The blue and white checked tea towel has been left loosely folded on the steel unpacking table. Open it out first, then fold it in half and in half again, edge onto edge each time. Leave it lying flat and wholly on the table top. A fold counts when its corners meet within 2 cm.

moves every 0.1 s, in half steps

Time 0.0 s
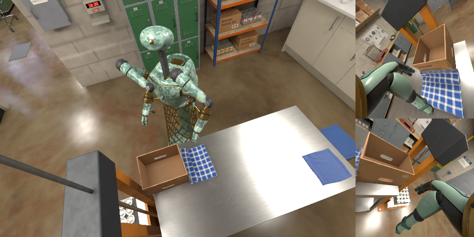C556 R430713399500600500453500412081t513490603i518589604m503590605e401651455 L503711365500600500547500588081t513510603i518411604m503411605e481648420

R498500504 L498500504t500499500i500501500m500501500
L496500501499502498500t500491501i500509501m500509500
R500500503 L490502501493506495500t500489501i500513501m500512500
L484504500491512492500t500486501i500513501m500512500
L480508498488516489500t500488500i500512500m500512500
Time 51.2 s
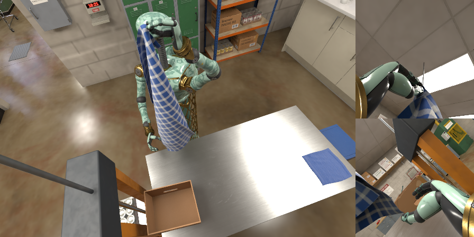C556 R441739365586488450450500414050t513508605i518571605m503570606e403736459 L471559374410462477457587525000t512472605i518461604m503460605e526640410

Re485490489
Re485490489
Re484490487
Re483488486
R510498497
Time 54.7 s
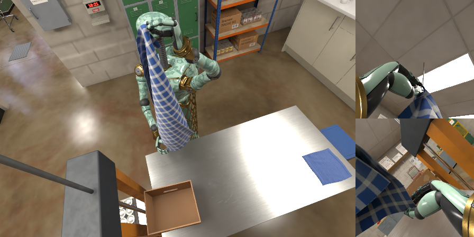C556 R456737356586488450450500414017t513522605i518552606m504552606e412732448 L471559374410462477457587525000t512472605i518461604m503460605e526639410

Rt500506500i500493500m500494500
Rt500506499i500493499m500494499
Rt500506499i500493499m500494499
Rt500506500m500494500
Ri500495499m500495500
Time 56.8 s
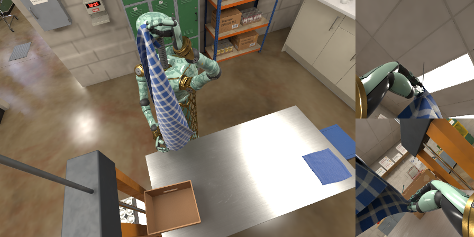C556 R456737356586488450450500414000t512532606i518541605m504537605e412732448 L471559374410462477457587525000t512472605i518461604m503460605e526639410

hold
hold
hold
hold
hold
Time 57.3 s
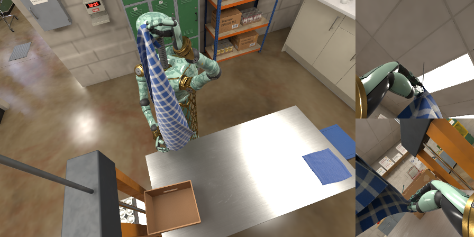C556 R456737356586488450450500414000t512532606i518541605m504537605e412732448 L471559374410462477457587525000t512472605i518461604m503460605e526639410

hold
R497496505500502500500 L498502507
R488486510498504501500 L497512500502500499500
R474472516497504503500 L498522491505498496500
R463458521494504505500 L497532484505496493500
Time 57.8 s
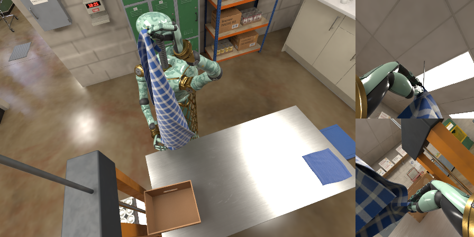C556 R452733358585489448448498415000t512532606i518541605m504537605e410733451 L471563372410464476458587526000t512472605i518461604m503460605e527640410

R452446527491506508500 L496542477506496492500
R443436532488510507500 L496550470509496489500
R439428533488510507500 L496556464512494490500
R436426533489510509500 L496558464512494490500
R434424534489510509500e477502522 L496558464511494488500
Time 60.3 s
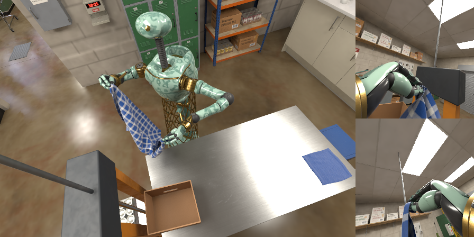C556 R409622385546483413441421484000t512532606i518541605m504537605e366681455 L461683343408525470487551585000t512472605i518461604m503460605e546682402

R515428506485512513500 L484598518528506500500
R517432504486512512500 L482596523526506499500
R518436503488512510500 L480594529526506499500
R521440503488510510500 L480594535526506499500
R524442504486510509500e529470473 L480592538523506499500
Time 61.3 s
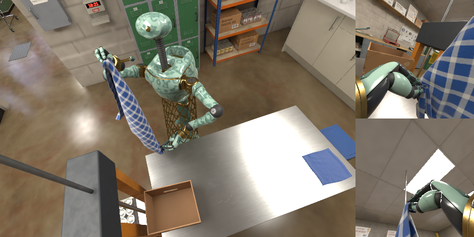C556 R421588383533472410457410512000t511533605i518541605m504537605e380658444 L450735360406532493495509600000t512472605i518461604m503460605e530687387

R512466505492506506500 L486556524514502498500
R509472505494506505500 L490544519510502499500
R507480505494504502500 L493530516507502499500
R505486506496502501500 L495520512507502499500
L498512507
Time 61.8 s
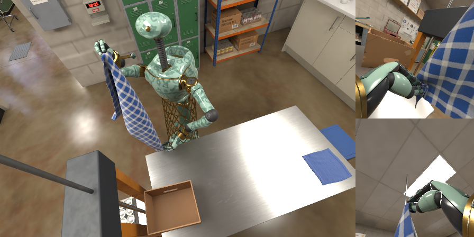C556 R423582383531469410461410518000t511533605i518541605m504537605e385654443 L448744364406533497497500600000t512472605i518461604m503460605e524692384

L498502504
R499500506
hold
hold
hold
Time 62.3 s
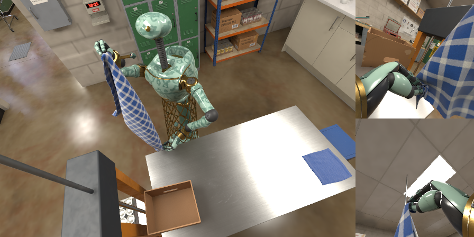C556 R423582383531469410461410518000t511533605i518541605m504537605e385654443 L448744364406533497497500600000t512472605i518461604m503460605e523692384

R498500507 L498500501
L497498500
L498498501
hold
hold
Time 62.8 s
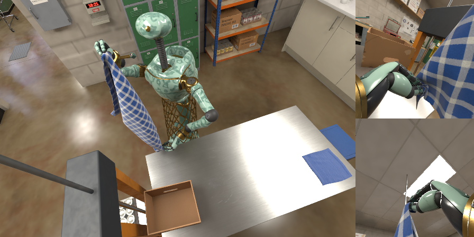C556 R423582383531469410461410518000t511533605i518541605m504537605e385654443 L448744363406533497497500600000t512472605i518461604m503460605e523692384

hold
hold
hold
hold
hold
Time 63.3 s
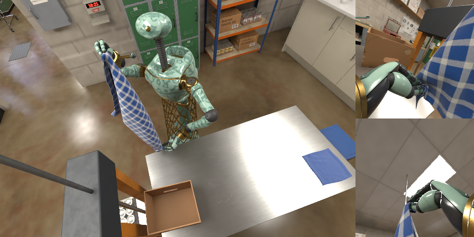C556 R423582383531469410461410518000t511533605i518541605m504537605e385654443 L448744363406533497497500600000t512472605i518461604m503460605e523692384

hold
hold
hold
hold
hold
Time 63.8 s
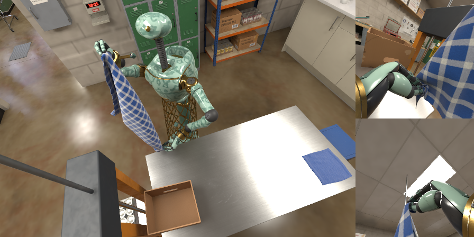C556 R423582383531469410461410518000t511533605i518541605m504537605e385654443 L448744363406533497497500600000t512472605i518461604m503460605e523692384

hold
hold
hold
hold
hold
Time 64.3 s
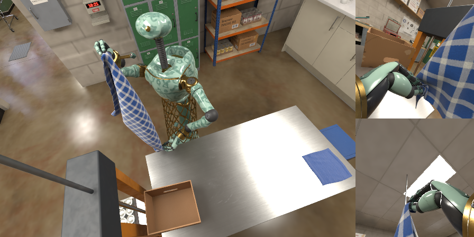C556 R423582383531469410461410518000t511533605i518541605m504537605e385654443 L448744363406533497497500600000t512472605i518461604m503460605e523692384

hold
hold
hold
hold
hold
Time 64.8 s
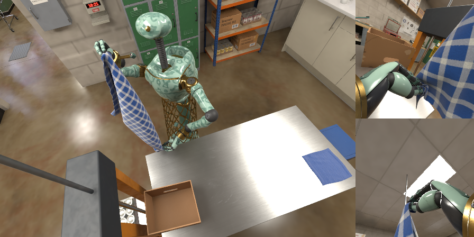C556 R423582383531469410461410518000t511533605i518541605m504537605e385654443 L448744363406533497497500600000t512472605i518461604m503460605e523692384

hold
hold
hold
hold
hold
hold
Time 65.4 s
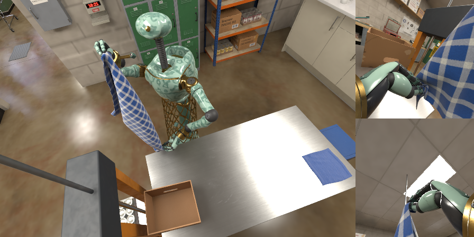C556 R423582383531469410461410518000t511533605i518541605m504537605e385654443 L448744363406533497497500600000t512472605i518461604m503460605e523692384

hold
hold
L503498503t503479492i498512494m501505497
Lt501491496i500500499m501495500
L505498503t500509500i500480502m500480502
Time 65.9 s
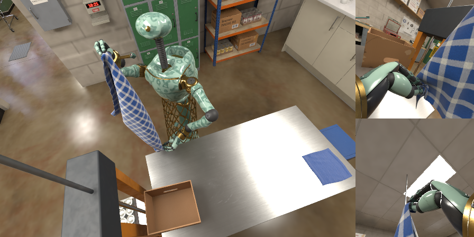C556 R423582383531469410461410518000t511533605i518541605m504537605e385654443 L448744363406533497497500600000t512472604i518460605m503458605e524692384

L508496504t500520500i500472501m500472501
L510496502498502501500t500522501i499471500m501477500
L513494503t500514500i499483499m501487499
L522492505501502502500i500493499
L532488504500504503500
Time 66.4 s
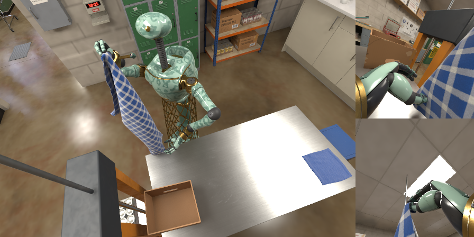C556 R423582383531469410461410518000t511533605i518541605m504537605e385654443 L452743363405532498498500600049t512491605i517429605m504430605e528690386

L541484502500506503500
L550480500500506503500
L564474502499508506500
L575470503499510508500
L578470503499510508500
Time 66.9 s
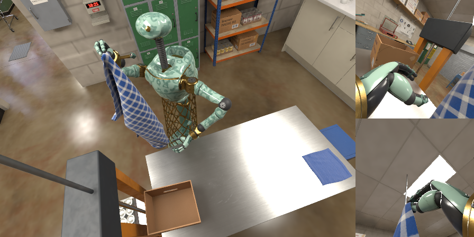C556 R423582383531469410461410518000t511533605i518541605m504537605e385654443 L468737363404527505505500600050t512492604i518429605m504430605e545688400

L575472503499510506500e551510580
L559480503500506503500e527502551
L535488505501504502500e509498521
R494502502 L513492503
hold
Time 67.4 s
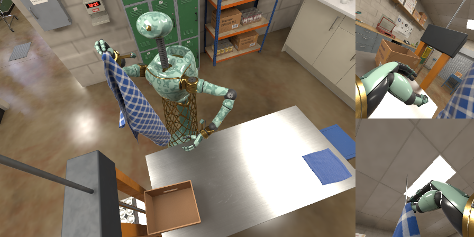C556 R423582384531469410461410518000t511533605i518541605m504537605e384654443 L482732363404525510510500599050t512492604i518429605m504430605e552689414

hold
hold
hold
hold
L499498506
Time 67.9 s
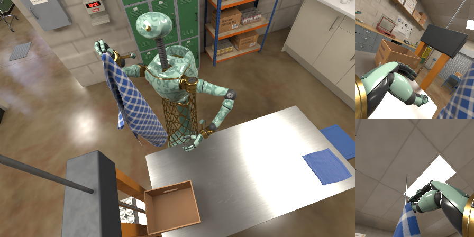C556 R423582383531469410461410518000t511533605i518541605m504537605e384654443 L482732363404524510510500599050t512492604i518429605m504430605e552689414

L499498506
hold
hold
hold
hold
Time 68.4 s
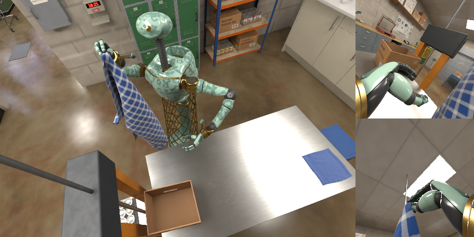C556 R423583383531469410461410518000t511533605i518541605m504537605e384654443 L482732363404524510510500599050t512492604i518429605m504430605e553689414

hold
hold
hold
hold
hold
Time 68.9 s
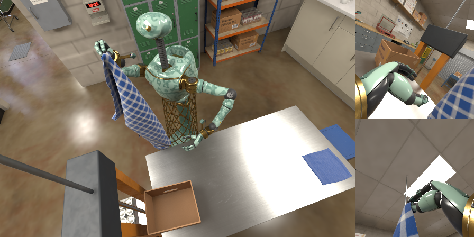C556 R423582383531469410461410518000t511533605i518541605m504537605e384654443 L482732363404524510510500599050t512492604i518429605m504430605e553689415

hold
hold
hold
hold
hold
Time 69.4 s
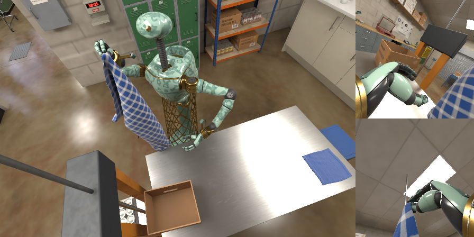C556 R423583383531469410461410518000t511533605i518541605m504537605e384654443 L482732363404524510510500599050t512492604i518429605m504430605e553689414

hold
hold
hold
hold
hold
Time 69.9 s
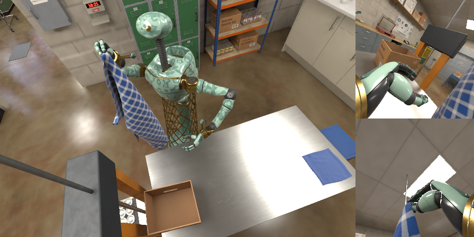C556 R423583383531469410461410518000t511533605i518541605m504537605e384654443 L482732363404524510510500599050t512492604i518429605m504430605e553689415

hold
hold
hold
hold
hold
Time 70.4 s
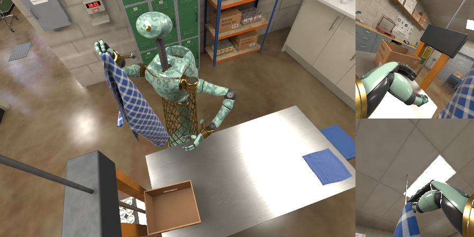C556 R423583383531469410461410518000t511533605i518541605m504537605e384654443 L482732363404524510510500599050t512492604i518429605m504430605e553689415

hold
hold
hold
hold
hold
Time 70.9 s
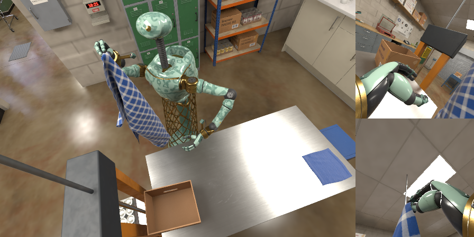C556 R423583383531469410461410518000t511533605i518541605m504537605e384654443 L482732363404524510510500599050t512492604i518429605m504430605e553689415

hold
hold
hold
hold
hold
